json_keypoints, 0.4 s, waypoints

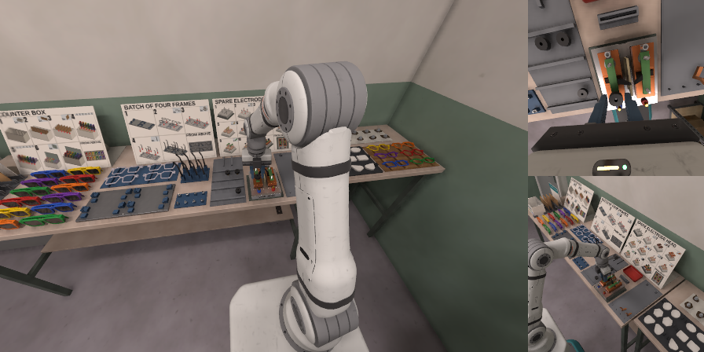R 538 73 94, -1 0 -100, -11 -99 0, 30. Base. Camera 4 136 616, 70 -12 -70, -17 -99 0
{"arm": {"points": [538.4, 73.5, 214.1, 540.5, 98.4, 94.0, 534.8, 48.3, 94.1]}, "base": [0.0, 0.0, 0.000]}

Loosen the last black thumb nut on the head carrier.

{"arm": {"points": [537.5, 73.1, 213.1, 557.0, 88.9, 93.1, 516.8, 58.4, 93.1]}}
